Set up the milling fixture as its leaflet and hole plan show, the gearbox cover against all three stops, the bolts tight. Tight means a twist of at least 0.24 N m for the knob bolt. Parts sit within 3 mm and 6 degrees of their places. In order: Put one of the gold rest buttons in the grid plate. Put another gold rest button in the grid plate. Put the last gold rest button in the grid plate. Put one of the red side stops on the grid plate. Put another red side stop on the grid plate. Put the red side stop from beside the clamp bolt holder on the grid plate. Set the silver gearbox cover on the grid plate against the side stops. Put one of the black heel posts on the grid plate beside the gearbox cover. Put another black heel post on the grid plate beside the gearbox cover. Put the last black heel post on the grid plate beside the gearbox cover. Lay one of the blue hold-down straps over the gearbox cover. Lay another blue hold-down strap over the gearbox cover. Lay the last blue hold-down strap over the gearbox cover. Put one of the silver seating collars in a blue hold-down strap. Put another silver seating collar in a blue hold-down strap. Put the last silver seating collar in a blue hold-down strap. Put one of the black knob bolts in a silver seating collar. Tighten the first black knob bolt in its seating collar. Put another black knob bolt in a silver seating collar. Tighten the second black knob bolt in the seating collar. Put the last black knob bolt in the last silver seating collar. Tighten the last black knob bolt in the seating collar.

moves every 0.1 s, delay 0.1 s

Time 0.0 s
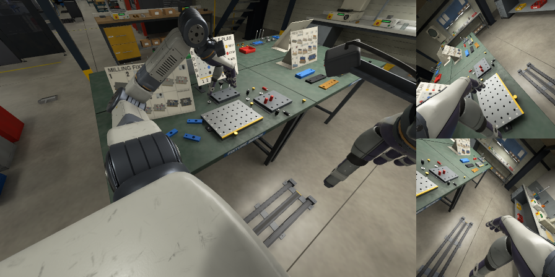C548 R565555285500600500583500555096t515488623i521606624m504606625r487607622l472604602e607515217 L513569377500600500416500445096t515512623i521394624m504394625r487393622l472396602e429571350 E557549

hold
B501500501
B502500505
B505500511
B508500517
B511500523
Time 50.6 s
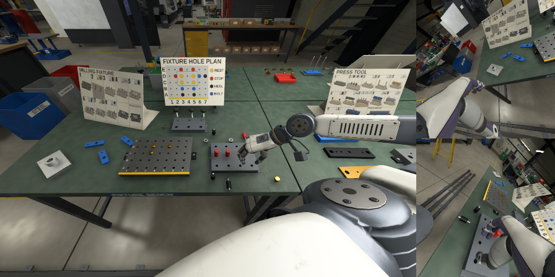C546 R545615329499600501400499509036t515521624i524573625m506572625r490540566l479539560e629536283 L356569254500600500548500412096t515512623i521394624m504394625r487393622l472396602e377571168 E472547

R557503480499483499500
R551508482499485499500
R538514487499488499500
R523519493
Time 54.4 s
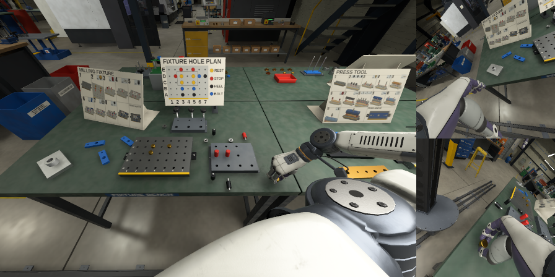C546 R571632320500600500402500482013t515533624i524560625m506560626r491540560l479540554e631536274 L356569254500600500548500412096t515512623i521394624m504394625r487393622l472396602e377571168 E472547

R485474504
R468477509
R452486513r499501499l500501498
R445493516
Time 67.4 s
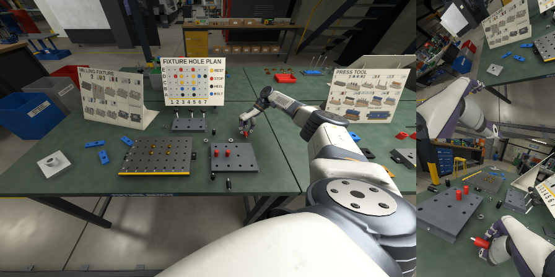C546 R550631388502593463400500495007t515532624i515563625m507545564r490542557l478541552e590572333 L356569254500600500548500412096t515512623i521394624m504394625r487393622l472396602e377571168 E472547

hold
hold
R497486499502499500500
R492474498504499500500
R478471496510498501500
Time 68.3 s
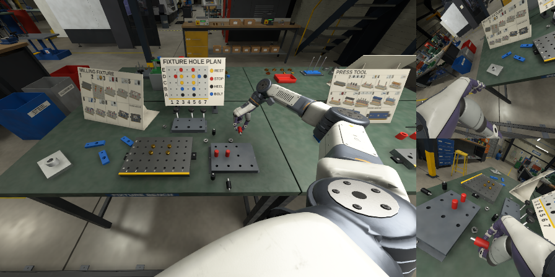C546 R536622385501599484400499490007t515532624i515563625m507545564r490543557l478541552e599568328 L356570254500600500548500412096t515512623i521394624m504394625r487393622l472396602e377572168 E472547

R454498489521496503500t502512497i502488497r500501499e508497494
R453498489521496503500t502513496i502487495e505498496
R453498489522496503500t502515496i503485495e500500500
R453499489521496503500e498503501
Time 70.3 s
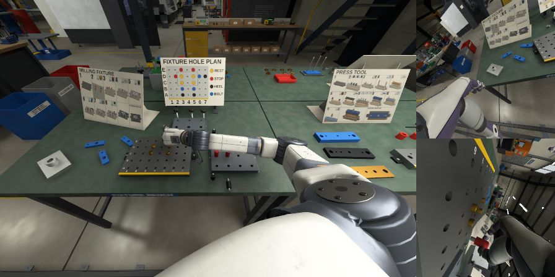C546 R453619370468540586406499465006t516533624i515562625m507545563r490543556l478542551e572599329 L356570254500600500548500412096t515512623i521394624m504394625r487393622l472396602e377572168 E472547

Rt500509498i501491498
Rt500507498i501493498
R500500500
Rt501507498
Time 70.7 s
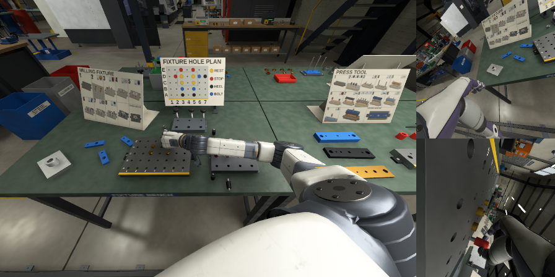C546 R451622369467538587406499465006t515532624i515562625m507545563r490543556l478542551e571602327 L356570254500600500548500412096t515512623i521394624m504394625r487393622l472396602e377572168 E472547

hold
hold
R501498500500500499500
R501496500500500498500
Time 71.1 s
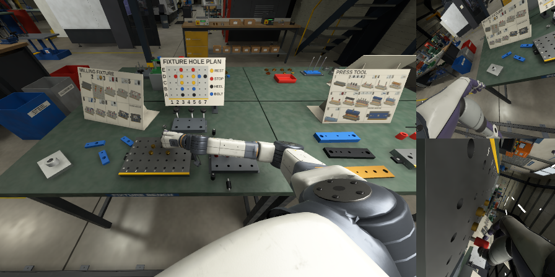C546 R451622369467538587406499465007t515532624i515562625m507545563r490543556l478542551e571601327 L356570254500600500548500412096t515512623i521394624m504394625r487393622l472396602e377572168 E472547

R502496500500500497500
R502498500499500497500
hold
hold
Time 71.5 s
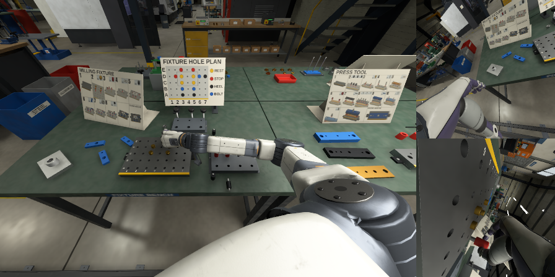C546 R452621370468539587406502465007t516532624i515562625m507545563r490543556l478542551e571599329 L356570254500600500548500412096t515512623i521394624m504394625r487393622l472396602e377572168 E472547

hold
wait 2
R500500500500500499500
R500501500501500498500
R500503500
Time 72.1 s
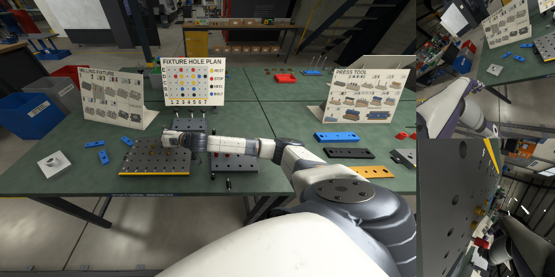C546 R452621369469540586407504465007t516532624i515562625m507545563r490543556l478542551e571599330 L356570254500600500548500412096t515512623i521394624m504394625r487393622l472396602e377572168 E472547

R500504500
R500505500
R500506500
R500509500
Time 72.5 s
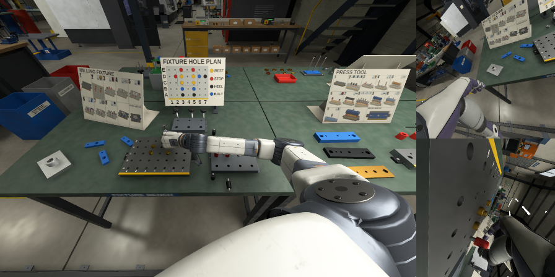C546 R452622369469539587407505465007t516532624i515562625m507545563r490543556l478542551e571599329 L356570254500600500548500412096t515512623i521394624m504394625r487393622l472396602e377572168 E472547

R500511500
Rt502509498i502490497
Rt502510497i502488496
Rt502512497i502487496
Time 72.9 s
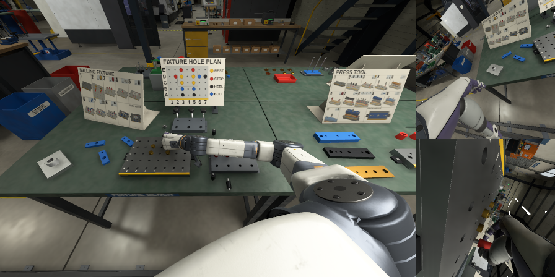C546 R452625370469539587407505465006t514532624i516562625m507545563r490543556l478542551e570601328 L356570254500600500548500412096t515512623i521394624m504394625r487393622l472396602e377572168 E472547

R500502500t503514496i502486496
Rt503515495i502486495
R500499500t504516495i503485495
R500494500
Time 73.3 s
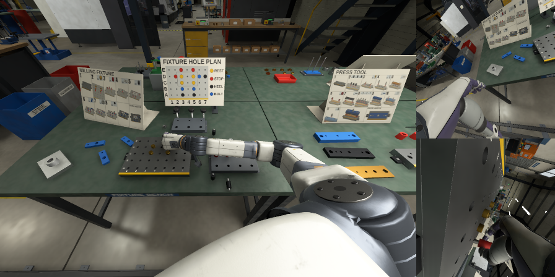C546 R452625370469539587407505465005t514533624i516561625m507545563r490543556l478542551e570601328 L356570254500600500548500412096t515512623i521394624m504394625r487393622l472396602e377572168 E472547

R500491500
Rt502511496i501489496
Rt501507498i500493498
hold
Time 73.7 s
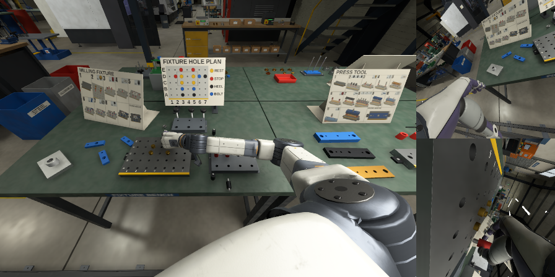C546 R452623369469539587407505465006t515532624i516562625m507545563r490543556l478542551e570600329 L356570254500600500548500412096t515512623i521394624m504394625r487393622l472396602e377572168 E472547

hold
hold
R501501501498500504500
R501502502497500507500
R501503502497500506500
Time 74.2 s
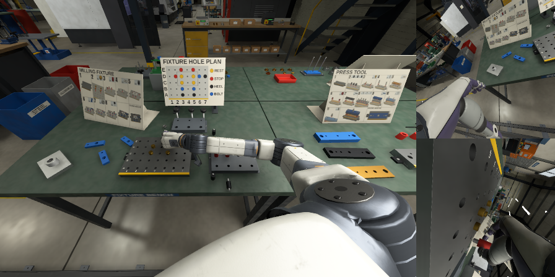C546 R452623369469540586407503465007t516532624i516562625m507545563r490543556l478542551e571600329 L356570254500600500548500412096t515512623i521394624m504394625r487393622l472396602e377572168 E472547

R500504501
R500505500
R500507499
R500508500
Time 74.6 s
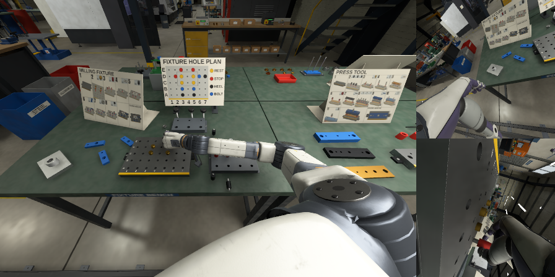C546 R452624370467540585407497465007t516532624i516562625m507545563r490543556l478542551e572602327 L356570254500600500548500412096t515512623i521394624m504394625r487393622l472396602e377572168 E472547

R500511500
Rt503509498i501491497
R500508500t504511497i502489496
Rt504513497i502487496
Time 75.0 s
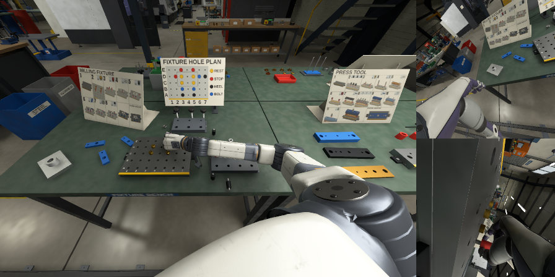C546 R452627370466540585407497465006t514532624i515562625m507545563r490543556l478542551e571604326 L356570254500600500548500412096t515512623i521394624m504394625r487393622l472396602e377572168 E472547

Rt504514496i502486496
Rt505516495i503484495
Rt502508498i501492498
Rt500499500i500500499
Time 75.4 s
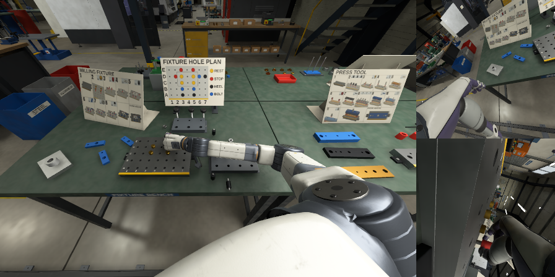C546 R452627370466540585407497465006t514533624i515562625m507545563r490543556l478542551e571604326 L356570254500600500548500412096t515512623i521394624m504394625r487393622l472396602e377572168 E472547

Rt500497500i500502500
Rt501495500i500504500
Rt501496500i500504500
R500499500t501496500i500503500m500500501
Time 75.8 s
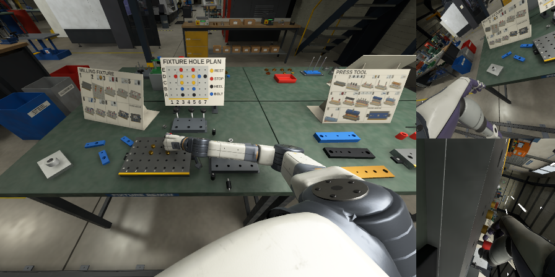C546 R452628370467540585406497465010t513530624i515565625m507545563r490543556l478542551e571604325 L356570254500600500548500412096t515512623i521394624m504394625r487393622l472396602e377572168 E472547

Rm500499505r500500503l500500503
Rm500499506r500498506l501498505
Rr500498505
Rt500499500r500498503
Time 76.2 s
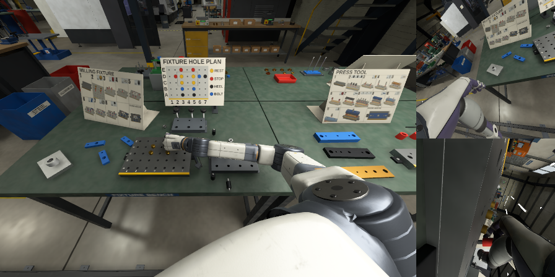C546 R452628370467540585407497465015t514526624i515568625m507544567r490543559l478541553e571604326 L356570254500600500548500412096t515512623i521394624m504394625r487393622l472396602e377572168 E472547

R501495497m500500501
R503487492
R504474489
R504463492
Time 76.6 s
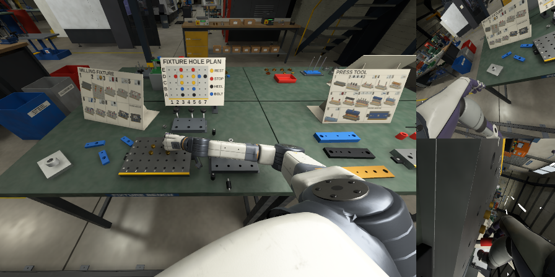C546 R453626369466540585407497464015t514526624i515568625m507544569r490541562l479540556e572603326 L356570254500600500548500412096t515512623i521394624m504394625r487393622l472396602e377572168 E472547

R501458499m500500502r500500502l500500502
R498460506t501500500l500499502
R496468509l500499503
R497477508m499500502r500500502l500500502
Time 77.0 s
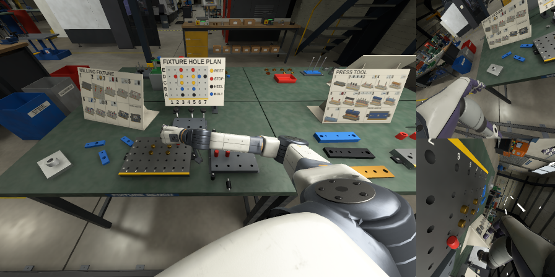C546 R453611368467540585407497465015t514526624i515568625m507544570r490541563l479540557e573596331 L356570254500600500548500412096t515512623i521394624m504394625r487393622l472396602e377572168 E472547

R498485505l500500502
R499493503m500500502r500500502
Rm500500502r500499501
Ri499500500
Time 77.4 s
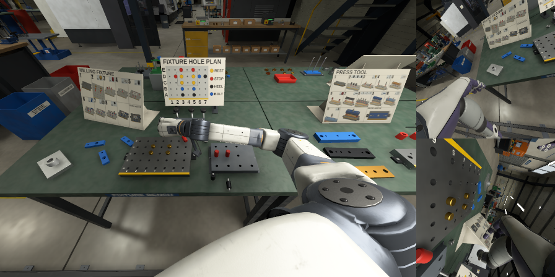C546 R452604370467540585407497465015t515526624i516568625m506544572r490541565l478539560e572592333 L356570254500600500548500412096t515512623i521394624m504394625r487393622l472396602e377572168 E472547

hold
Rm500500501
hold
hold
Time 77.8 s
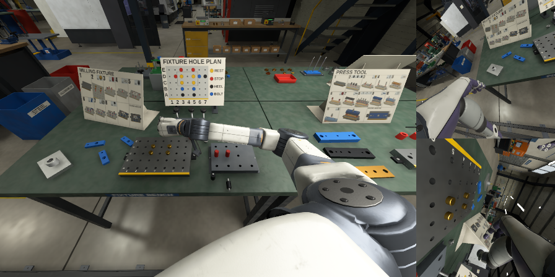C546 R452605370467540585407497465015t515526624i515568625m506543574r490540566l478539560e572592333 L356570254500600500548500412096t515512623i521394624m504394625r487393622l472396602e377572168 E472547

B501501499
B503505497
B506511493
B510519488
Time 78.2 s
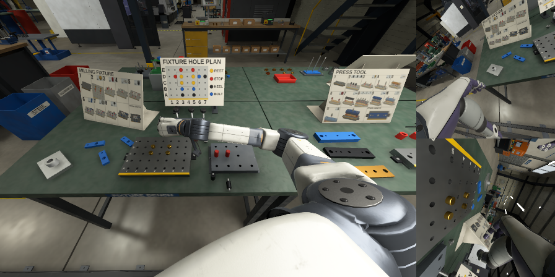C546 R452604370467540585407497465015t515526624i515568625m506543574r490540566l478539560e571592333 L356569254500600500548500412096t515512623i521394624m504394625r487393622l472396602e376572168 E472547

R498501500500500500500 B513527484
B517534480
B520541475
B522547472
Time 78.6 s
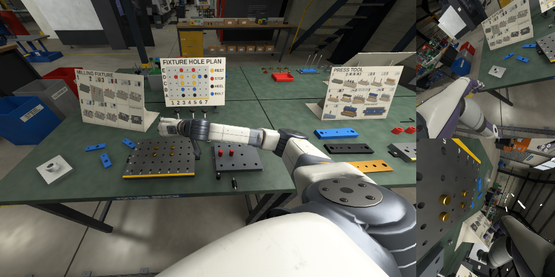C546 R452604370466540585407497465015t515526624i515568625m506543574r490540566l478539560e570592333 L356569254500600500548500412096t515512623i521394624m504394625r487393622l472396602e374572169 E472547

R499500500 B523554468
B524558466
B525563464
B524567462
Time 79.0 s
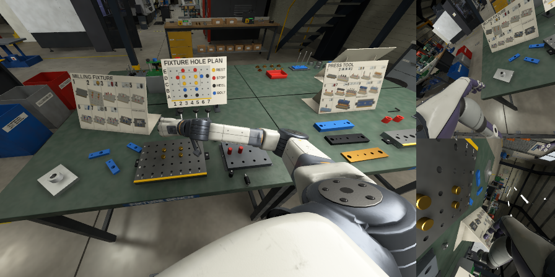C546 R452605370466540585407497464015t515526624i515568625m506543574r490540566l478539560e572592333 L356569254500600500548500412096t515512623i521394624m504394625r487393622l472396602e377572168 E472547

B522569461
B521570460
B520573460
B517572461
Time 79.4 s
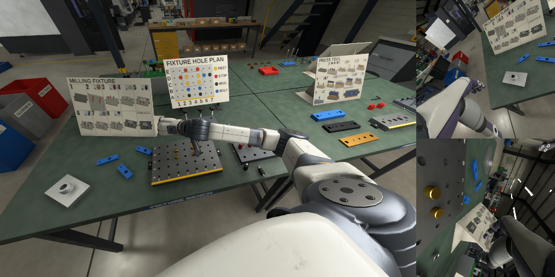C546 R452604370466540585407497465015t515526624i515568625m506543574r490540566l478539560e572592333 L356570254500600500548500412096t515512623i521394624m504394625r487393622l472396602e377571168 E472547

B514570462
B512567463
B510563465
B507559467
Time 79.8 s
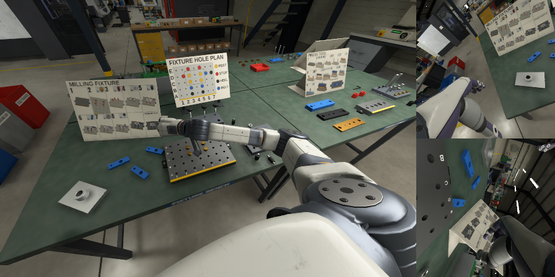C546 R452604370466540585407497465015t515526624i515568625m506543574r490540566l478539560e572592334 L356570254500600500548500412096t515512623i521394624m504394625r487393622l472396602e377571168 E472547

B505553471
B504547475
B502540479
B501532482
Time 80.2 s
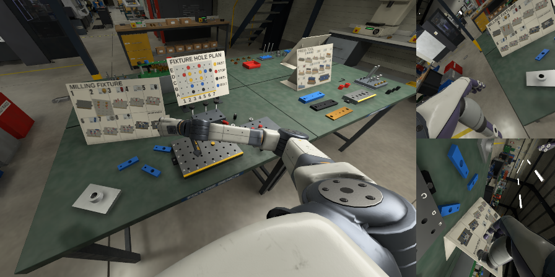C546 R452604370467540585407497465015t515526624i515568625m506543574r490540566l478539560e572592334 L356570254500600500548500412096t515512623i521394624m504394625r487393622l472396602e377571169 E472547

B501524486
B500515492
hold
hold
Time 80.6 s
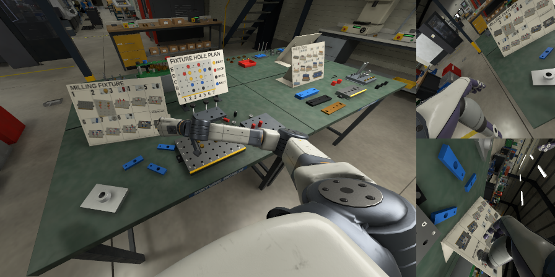C546 R452605370467540585407497465015t515526624i515568625m506543574r490540566l478539560e572592333 L356570254500600500548500412096t515512623i521394624m504394625r487393622l472396602e377572168 E472547

hold
hold
hold
hold
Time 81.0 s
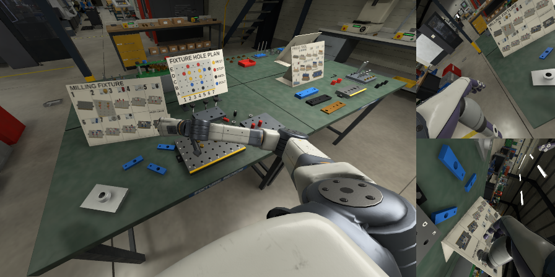C546 R452605370466540585407497465015t515526624i515568625m506543574r490540566l478539560e571592333 L356569254500600500548500412096t515512623i521394624m504394625r487393622l472396602e377572168 E472547

hold
hold
hold
Rt500499500i500502500
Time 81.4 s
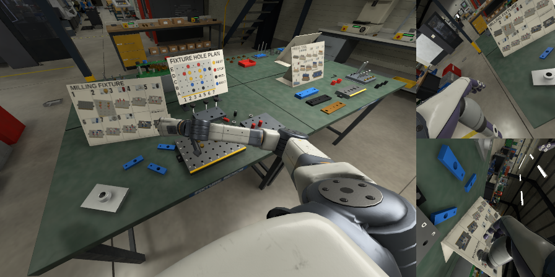C546 R452605370467540585407497465015t515526624i515568625m506543574r490540566l478539560e572592333 L356570254500600500548500412096t515512623i521394624m504394625r487393622l472396602e377572168 E472547

Rt500492502i500510502m499502507
Rt500479502i502522502m498511531
Rt500469500i506530500m499540548
Rt500471497i507523498m500553542
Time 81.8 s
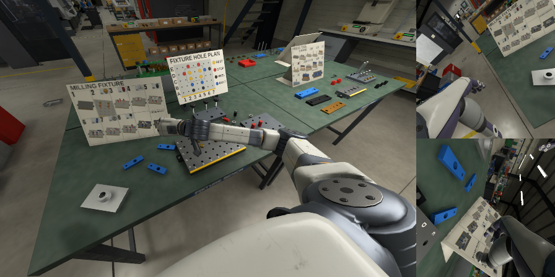C546 R452605370467540585407497465029t515518626i515579627m506544584r490540566l478539560e572592333 L356570254500600500548500412096t515512623i521394624m504394625r487393622l472396602e377572168 E472547

Rt500481497i506516497m502550521
Rt500491498i504507498m502529503
Rm501513499
hold
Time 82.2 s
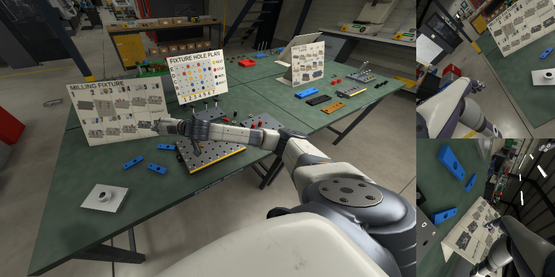C546 R452605370467540585407497465096t515488623i523604625m506603626r490540566l478539560e572592333 L356570254500600500548500412096t515512623i521394624m504394625r487393622l472396602e377572168 E472547

R506500501498501500500t500510501i500489501m500489500
R518501504495502499500t500511501i500488501m500488500
R533502508490505498500t500514501i500488500m500488500
R547503512486507497500t500512500i500490500m500488500
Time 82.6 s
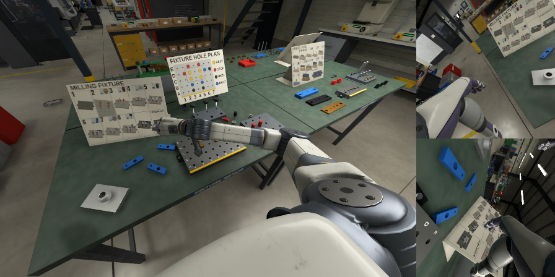C546 R456605371468544584406497466082t515498624i523594626m506595625r490540566l478539560e577589333 L356570254500600500548500412096t515512623i521394624m504394625r487393622l472396602e377572168 E472547

R554503514483508496500t500512500i500489500m500488500
R558504515482508496500t500513500i500488500m500488500
R558504515482508496500t500512500i500489500m500488500
R558504515482508496500t500511500i500490500m500490500
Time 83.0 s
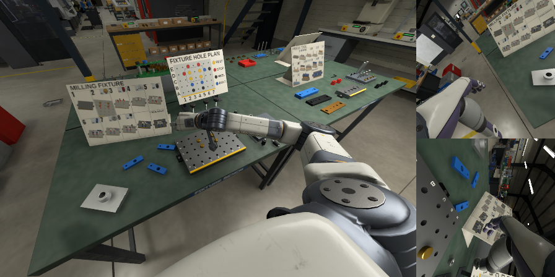C546 R477607376479562575403495477054t515512625i523581626m506581625r490540566l478539560e592578330 L356570254500600500548500412096t515512623i521394624m504394625r487393622l472396602e377572168 E472547

R559504516482508495500t500503500i500495500m500495500
R558504516482508496500t500502500i500496500m500497500
R558505515482508497500t500499500
R558504516482508498500t500506499i500496499m500496499r500500499l501500499
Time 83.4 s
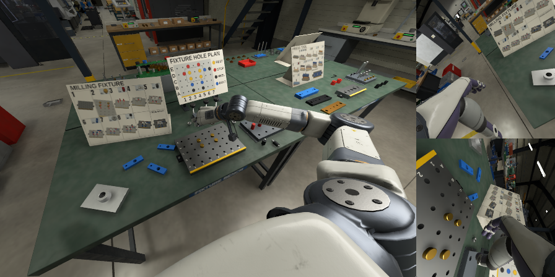C546 R499609382490579561401497488039t515519625i523573626m506573625r490540566l478539560e604568324 L356570254500600500548500412096t515512623i521394624m504394625r487393622l472396602e377572168 E472547

R558504516482508499500t500502500i500498500m500498500r499500500l501500500
R558505516482508500500i500501500m500501500
R559506516481509500500i500502500m500502500r500500501
R559506516481508500500i500501500m500501500
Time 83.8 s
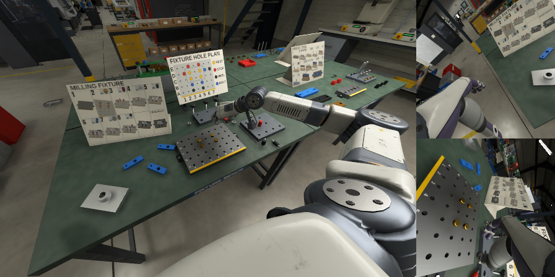C546 R522612387497591541400497499036t515521624i523572625m506572625r490540566l479539560e611562318 L356570254500600500548500412096t515512623i521394624m504394625r487393622l472396602e377572168 E472547

R559505516482508501500
R558505516482508501500
R557505515483508501500
R552506514484507500500
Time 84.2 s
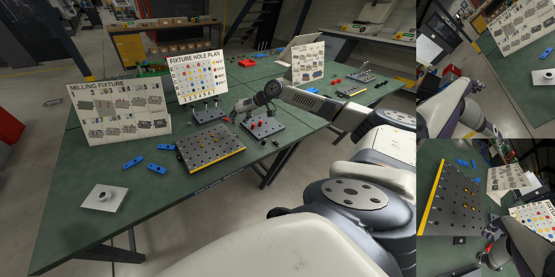C546 R542613392499598521401497510036t515521625i523572625m506572625r490540566l479539560e613561317 L356570254500600500548500412096t515512623i521394624m504394625r487393622l472396602e377572168 E472547

R544505512486506500500
R532504509490505500500
R521502506493503500500
R510501503
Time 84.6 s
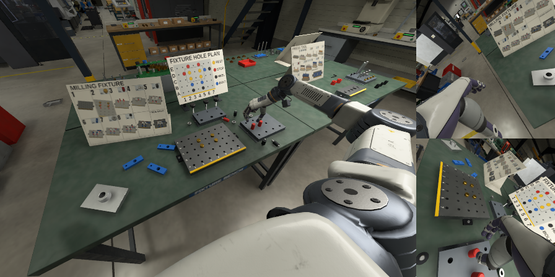C546 R560616397499600502402499519036t515521625i523572625m506572625r490540566l479539560e611563318 L356570254500600500548500412096t515512623i521394624m504394625r487393622l472396602e377572168 E472547

hold
hold
hold
hold
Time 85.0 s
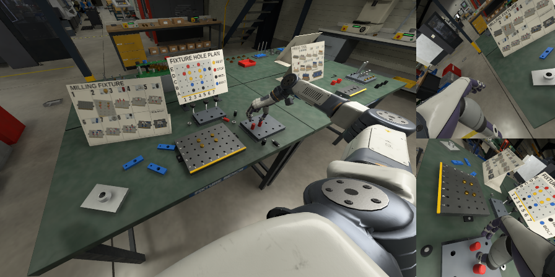C546 R562616397499600500402499519036t515521625i523572625m506572625r490540566l479539560e611563319 L356570254500600500548500412096t515512623i521394624m504394625r487393622l472396602e377572168 E472547

R500496500e501496499
R500493500e501494500
R500497500
R500504500
